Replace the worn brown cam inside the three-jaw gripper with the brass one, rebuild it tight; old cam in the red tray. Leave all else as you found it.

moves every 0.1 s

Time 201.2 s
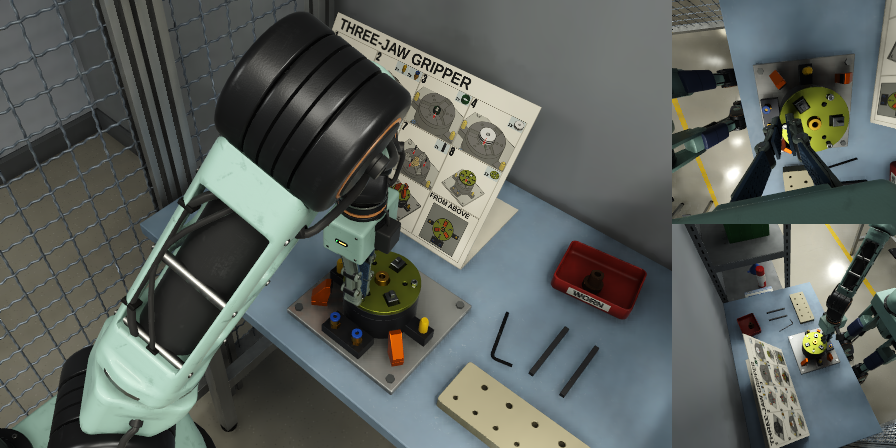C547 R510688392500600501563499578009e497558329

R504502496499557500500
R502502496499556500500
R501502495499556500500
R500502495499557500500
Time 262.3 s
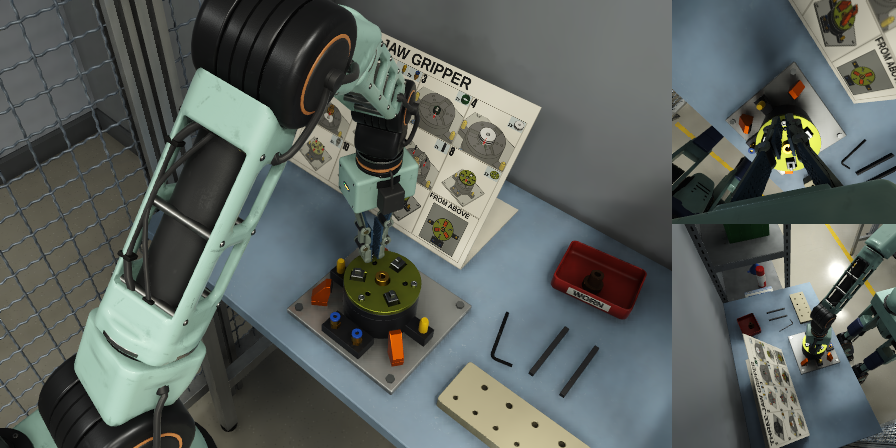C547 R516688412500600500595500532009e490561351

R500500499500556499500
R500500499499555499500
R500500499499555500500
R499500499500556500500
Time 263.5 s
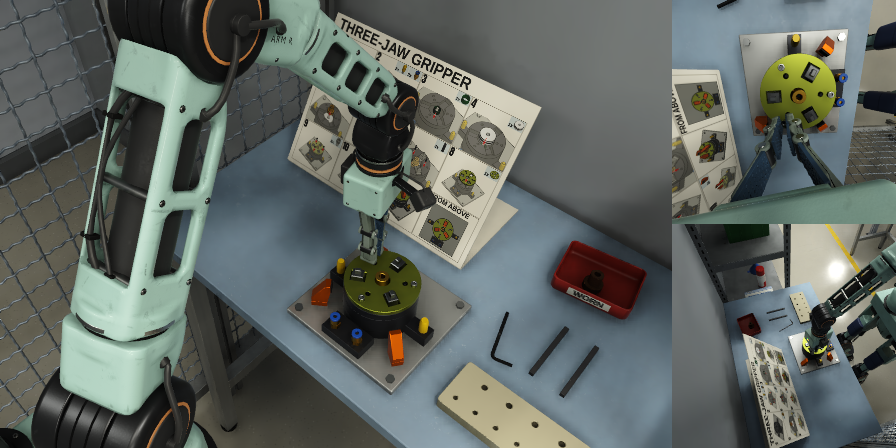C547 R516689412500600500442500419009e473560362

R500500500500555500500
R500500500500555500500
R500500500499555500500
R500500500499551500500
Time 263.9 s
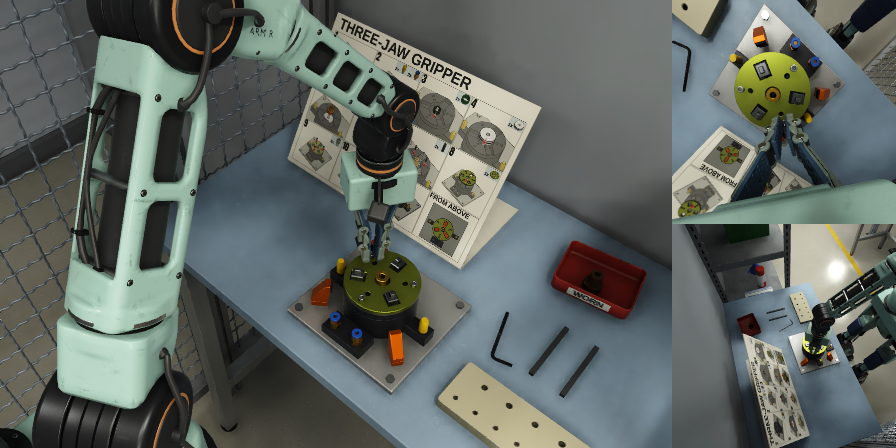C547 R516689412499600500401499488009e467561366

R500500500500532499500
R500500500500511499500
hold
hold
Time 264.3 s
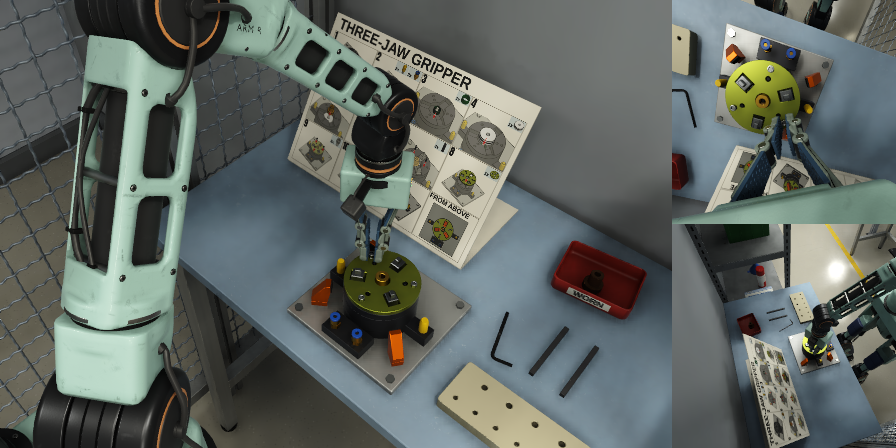C547 R516689412500600500402500517009e465562367

R500499500500500500507
R500499500500496500500
R500499500500477500500
R500500500500456500500
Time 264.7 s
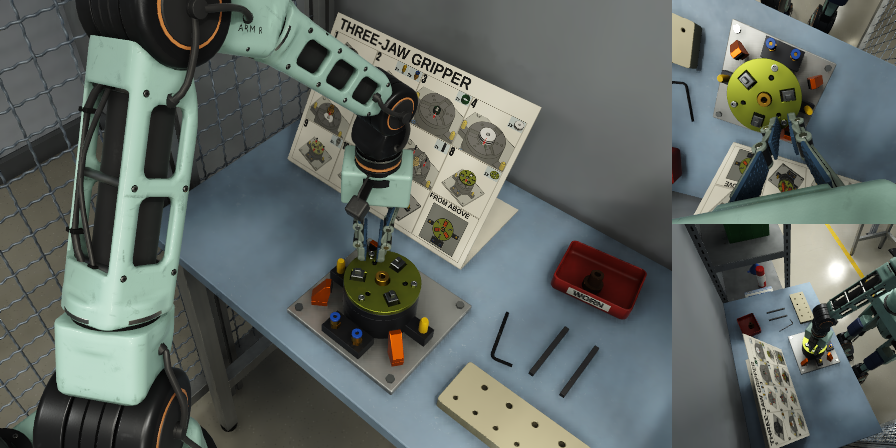C547 R516688412500600500400500503016e466562367

R500500500500446500500
R500500500500444500500
R500500500500445501500
R500500500500445501500
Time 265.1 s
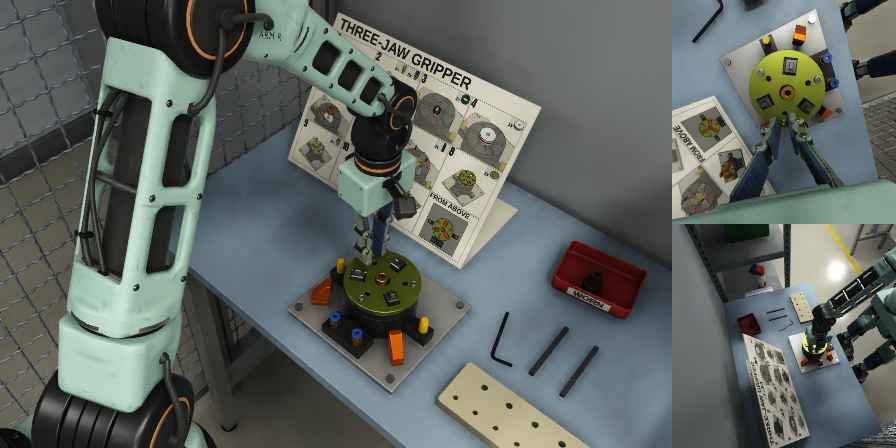C547 R516688412500600500430500429016e472560363

R500499500500445500500
R500500500500445500500
R500500500500445500500
R501500500500444500500
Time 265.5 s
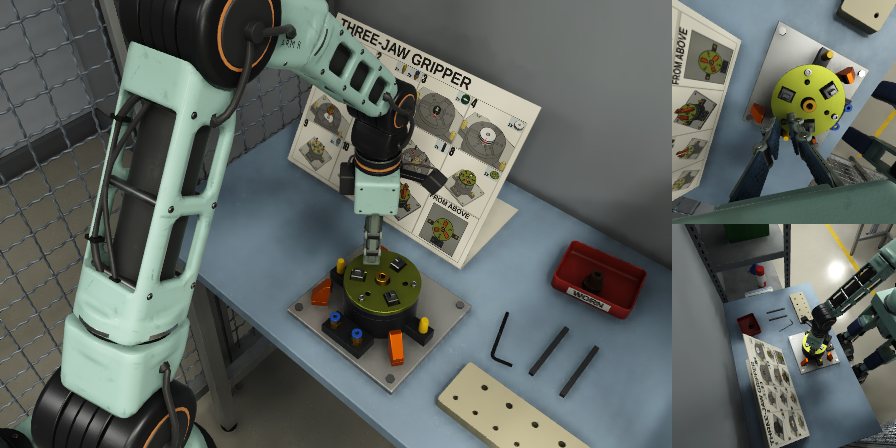C547 R516688412500600499507499400016e477560359

R500500499500445501500
R500501500500444501500
R500501500500445500500
R499500500500445500500
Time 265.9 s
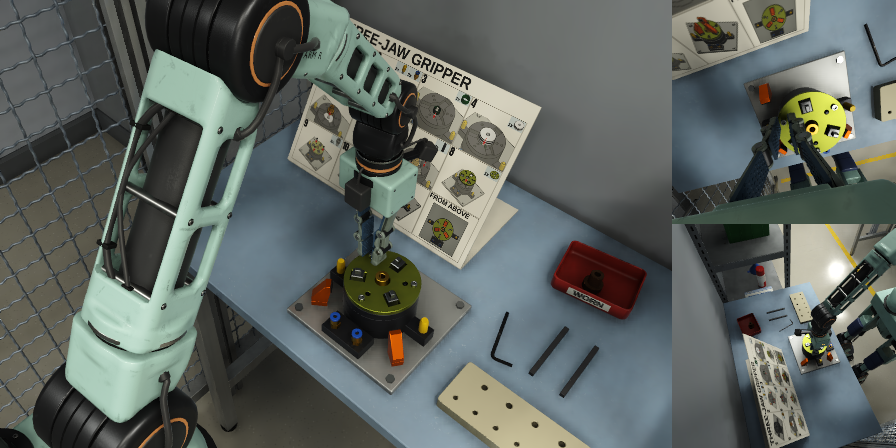C547 R516688412500600500579499438016e482560355

R499500500500445500500
R500500500500445500500
R501500500500445500500
R500500500500445500500
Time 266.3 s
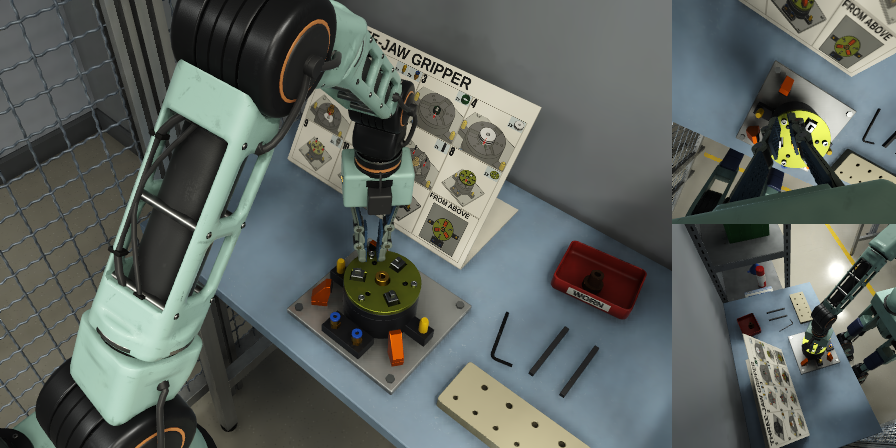C547 R516688412501600500599499516016e487560352

R500500500500444500500
R500500500500445500500e517505490
R500500500500445500500
R500500500500445500500
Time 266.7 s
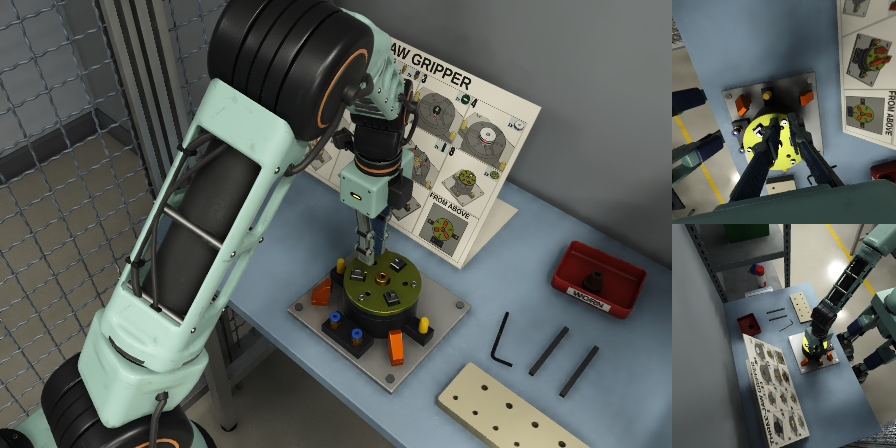C547 R515688412501600500553499585016e494562348

R500500500499445500500
R500501500499444500500
R500501500500445501500
R500500500500449501500
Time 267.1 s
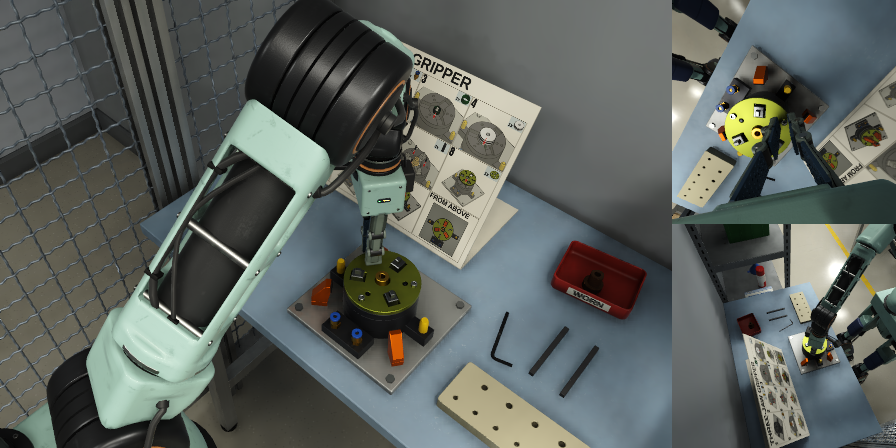C547 R515688412500600500473500596016e501565344

R501501500501469500500
R500501500500489500500
R499501500500498500500
hold
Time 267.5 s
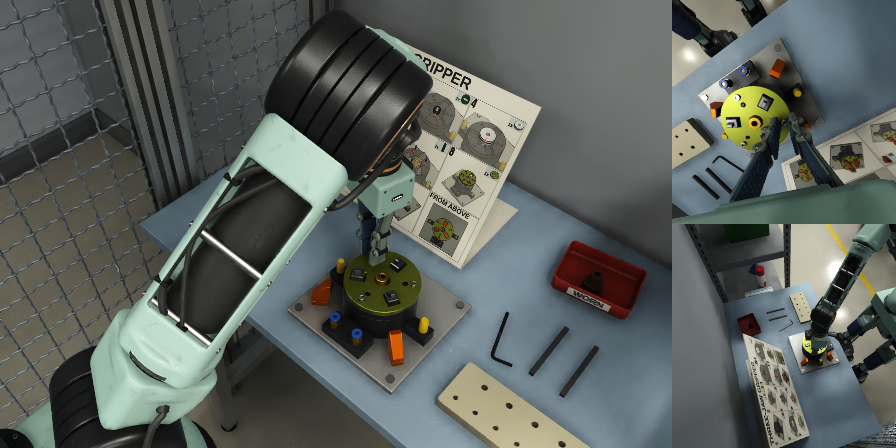C547 R515688412500600500447500585016e503566343

R500501500500501500491
hold
R499501500
hold
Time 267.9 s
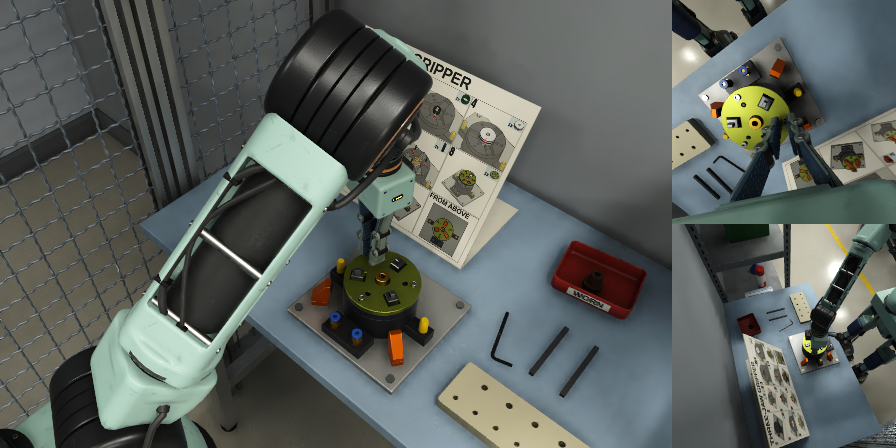C547 R516688411500600500447500585013e503566343

hold
hold
hold
hold
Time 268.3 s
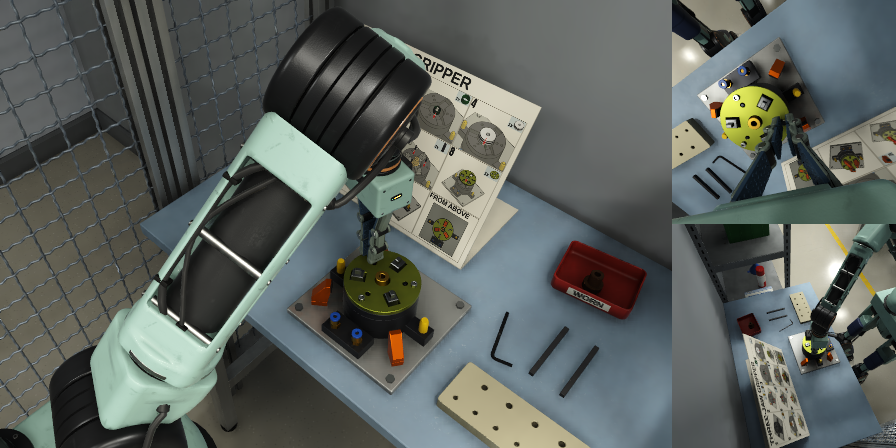C547 R515688412500600500447500585008e503566343

hold
hold
R500501500500504500500
R500501500500523500500
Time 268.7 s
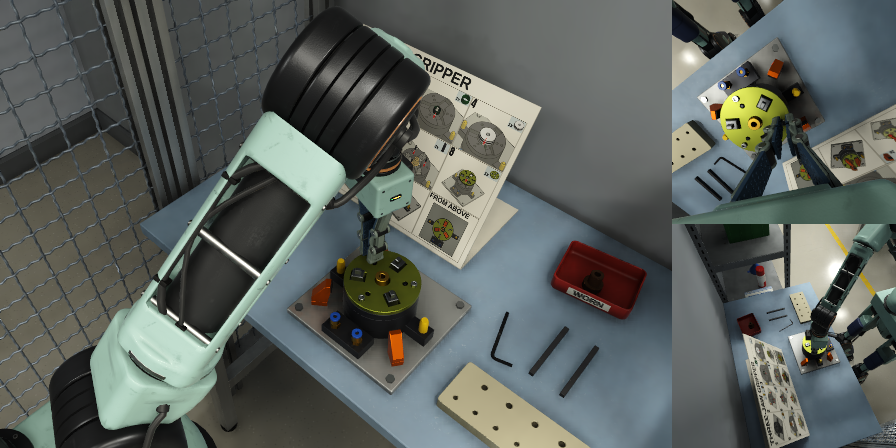C547 R515688412500600500453500588008e503565343

R500501500500544500500
R500501500500554500500
R500501500500555500500
R500501500500556500500
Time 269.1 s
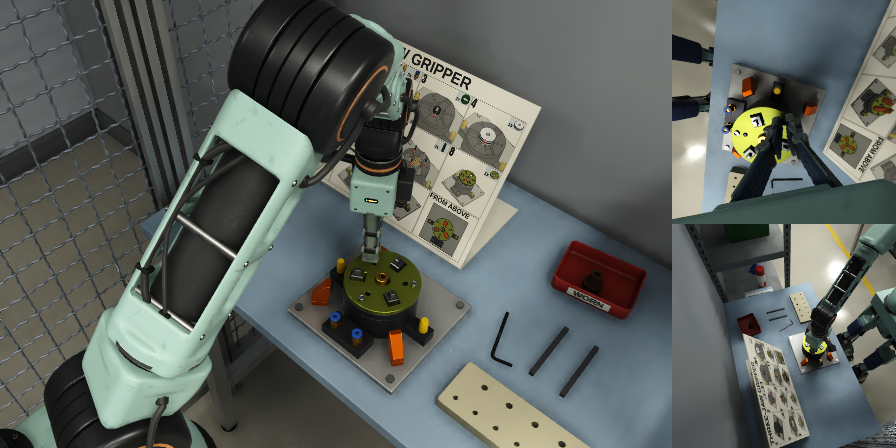C547 R515688412500600500530500595008e497563346

R500501500500556500500
R500501500500555500500
R500501500500555500500
R500501499499555500500
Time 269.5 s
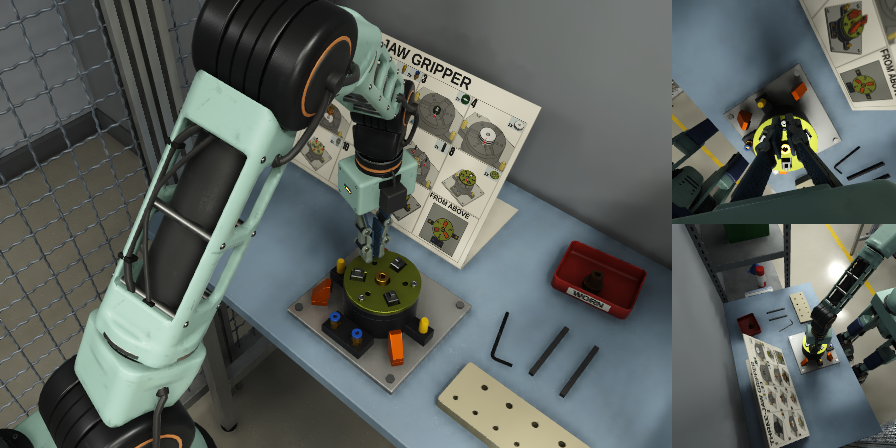C547 R516688412500600501591500541008e490561350

R500501499499555500500
R500501499500555500500
R499501499500555500500
R499501499499555500500
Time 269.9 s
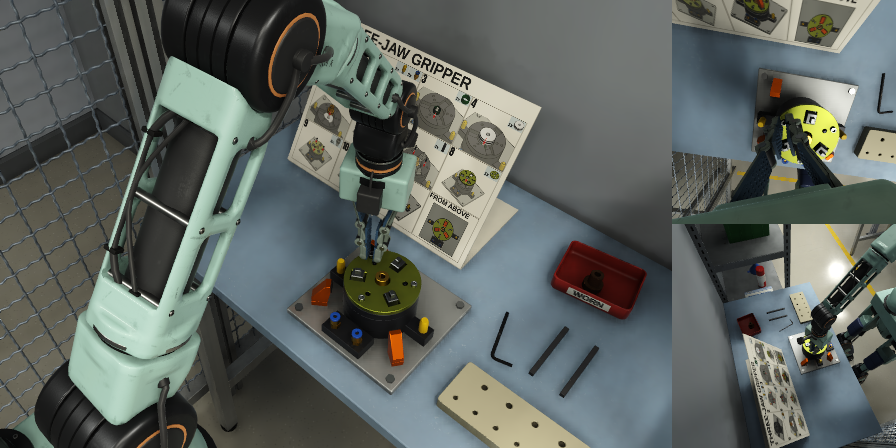C547 R516688412500600500592500460008e485560354

R499501499499555500500
R499501499500556500500
R499501499500556500500
R499501499499555500500
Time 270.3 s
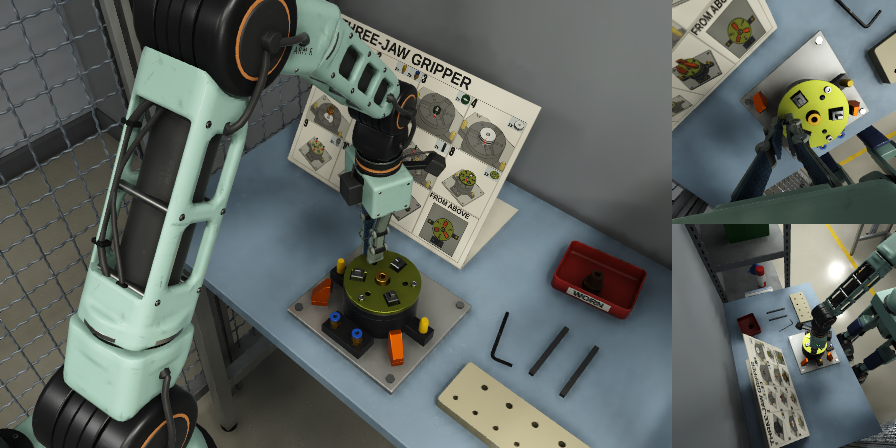C547 R516688412500600500532500405008e479560357

R499501499499555500500
R499501499500555500500
R500502499500555500500
R500502499500555500500
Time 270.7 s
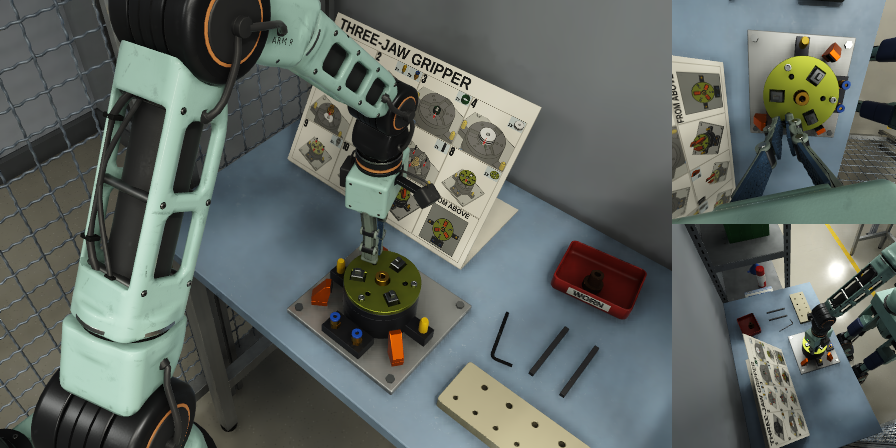C547 R516689412500600500451500413008e474560361

R499501499500556500500
R499502499499556500500
R499501500499555500500
R499501500500556500500
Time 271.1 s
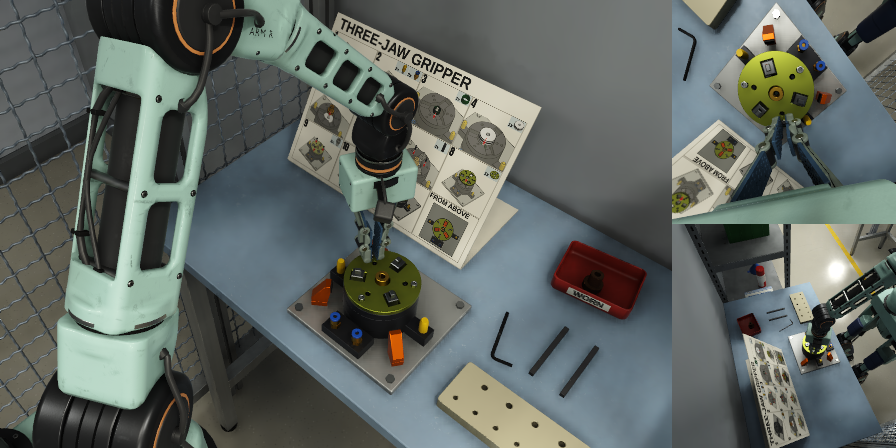C547 R516689412500600500402500479008e468561365

R500501500500552500500
R500501500500531500500
R500501500499511500500
hold
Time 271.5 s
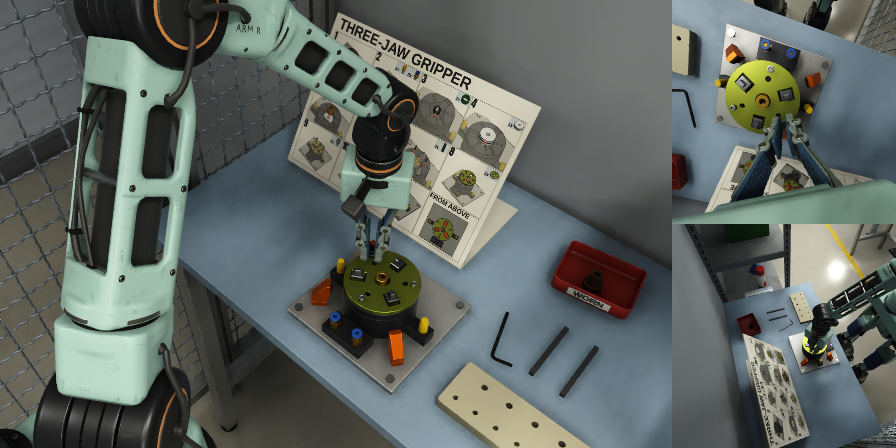C547 R516689412500600500402500518008e465562367

hold
R500500500500499500508
R500499499500496500500
R500499499500477500500
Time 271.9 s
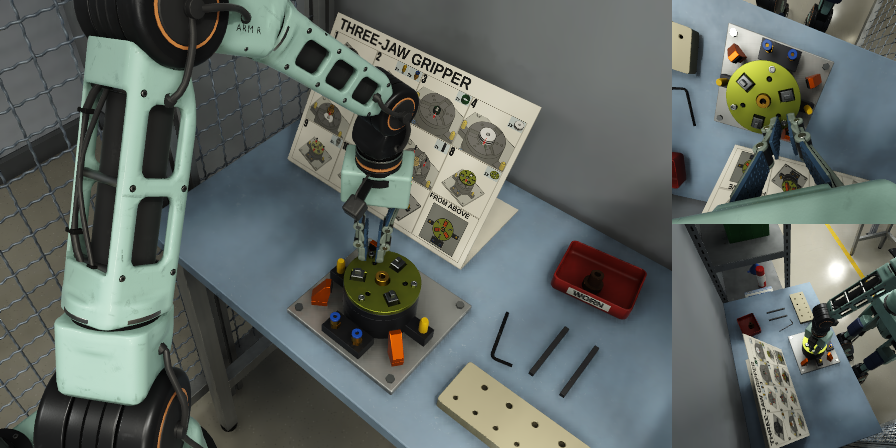C547 R515688411500600500401500511016e465562367

R500500500500456500500
R500500500500445500500
R500500500500444500500
R500500500500445500500
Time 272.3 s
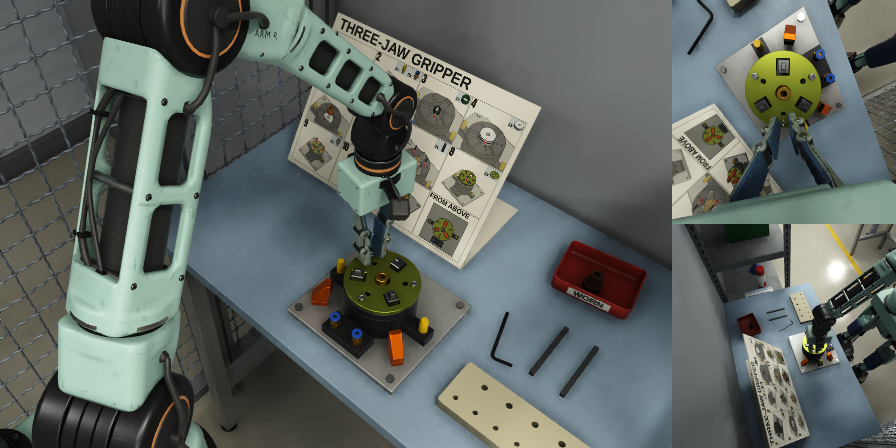C547 R515688411500600499423500436016e470561364

R500500501500444501500
R500500501500445501500
R500500500501445500500
R500500500501445500500
